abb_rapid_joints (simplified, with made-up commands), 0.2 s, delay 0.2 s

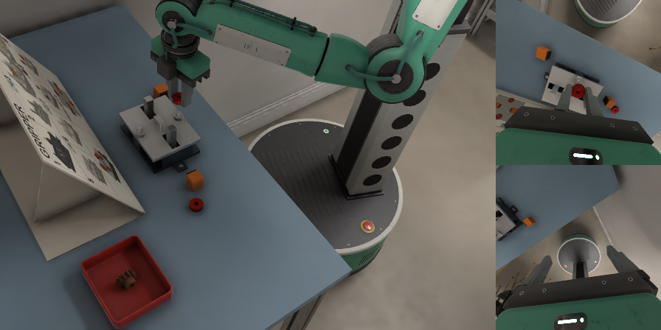R joints 19 7 -33 104 18 -115 38, 495 -80 217, 0 0 -100, 0 -100 0, 110. L joints 19 18 -30 88 25 -97 63, 547 204 114, -1 1 -100, -57 82 1, 26. Torso joints 945. Base. Camera 692 951 889, -24 -57 -79, -96 24 12
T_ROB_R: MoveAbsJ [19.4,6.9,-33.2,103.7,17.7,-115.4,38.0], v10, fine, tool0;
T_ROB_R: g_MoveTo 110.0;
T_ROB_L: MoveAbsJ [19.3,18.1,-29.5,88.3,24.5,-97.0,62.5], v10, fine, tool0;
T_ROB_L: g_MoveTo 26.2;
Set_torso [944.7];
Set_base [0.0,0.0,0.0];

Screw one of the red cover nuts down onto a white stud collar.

T_ROB_L: MoveAbsJ [19.4,18.0,-29.7,87.8,24.4,-96.7,62.3], v10, fine, tool0;
T_ROB_L: g_MoveTo 0.0;
